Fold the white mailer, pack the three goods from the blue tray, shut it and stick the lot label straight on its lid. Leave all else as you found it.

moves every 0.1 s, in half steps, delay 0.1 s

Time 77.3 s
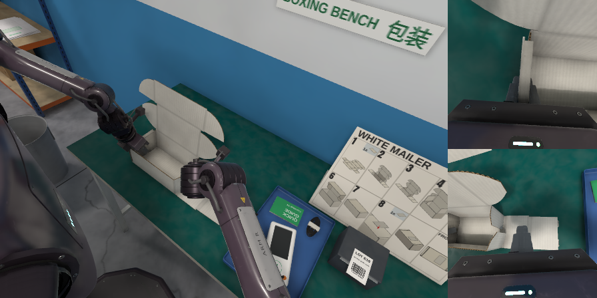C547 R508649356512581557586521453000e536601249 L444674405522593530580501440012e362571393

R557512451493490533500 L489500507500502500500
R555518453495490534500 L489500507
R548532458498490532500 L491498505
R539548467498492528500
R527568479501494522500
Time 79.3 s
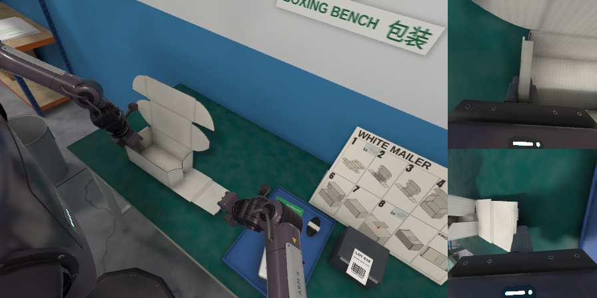C547 R519672349468580551575554461000e535603239 L439674408527593526580493440012e357567390

R460456525
R465456523
R465456523
R467460522
R480474513 L505496495
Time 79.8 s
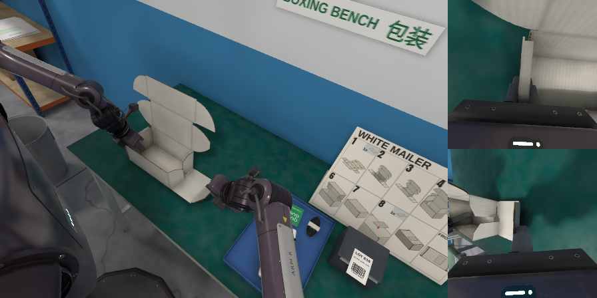C547 R510661355468579551574555462000e536603245 L440674408528592526580493440012e357567390

R492490501
hold
hold
R500498498500500500540
R500498498500500500540
R500500498502500500540
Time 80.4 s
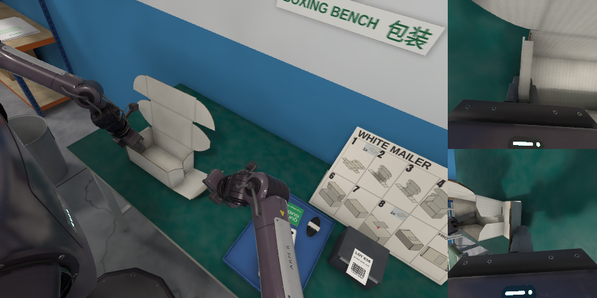C547 R508658357468579551574555462000e536603247 L441674408529592525580491440012e357567390

R498500498502500500540
R498498498500500500540
R498498498500500500540
R500500498500500500540
R498500498500500500540
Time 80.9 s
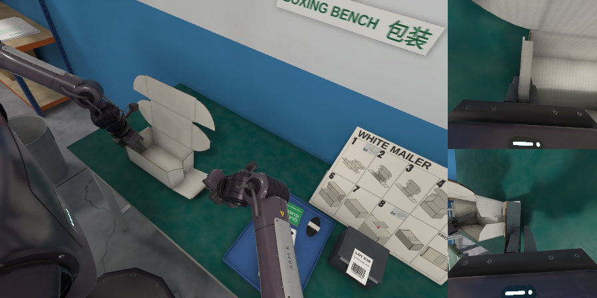C547 R508658357468579552574555462013e536603247 L441674408529592525579491440012e357567390

R498498498500500500540
R498498498500500500527
hold
hold
R496502497502498502500
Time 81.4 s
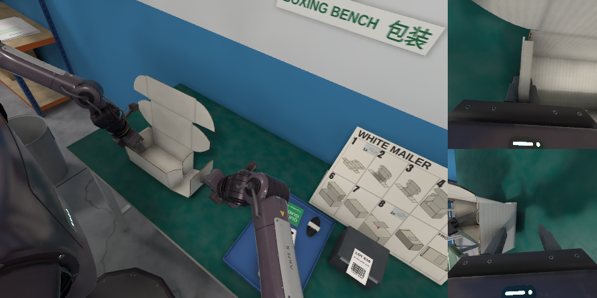C547 R508658357468579552574555462062e536603247 L441674408529592525579492439012e357567390

R488516500508496513500
R480530501515492526500
R476534501518490533500
R473532502518492533500
R471524508517492526500
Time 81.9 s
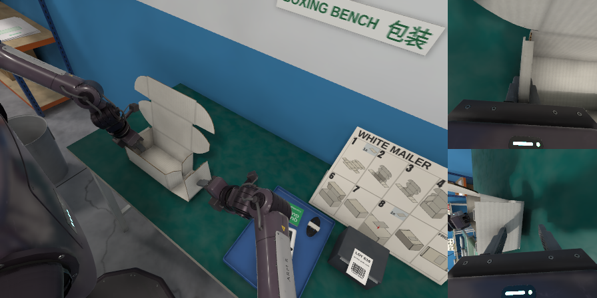C547 R504664358450565557563572472062e533606244 L441674408529592525579492439012e357567390

R466514514515492522500
R463504521513494520500
R460496525512496516500
R465484521509498505500 L501498496502496502500
R474474515504500497500 L501498496505498507500
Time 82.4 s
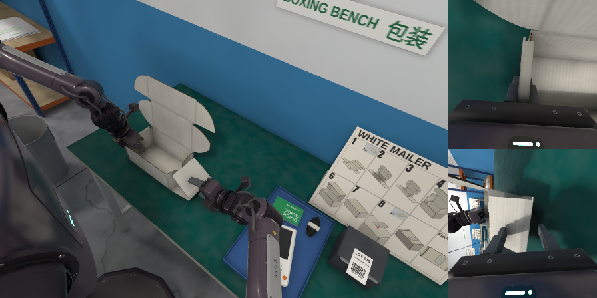C547 R495666363437547561550586485062e528612249 L441674408528592526579492440012e357567390

R478470511503502490500e494506501 L503498494507500509500
R478470511504502488500 L503498494507500509500
R474472513506502487500 L501498496
R474476517508502485500
R474480517508502485500
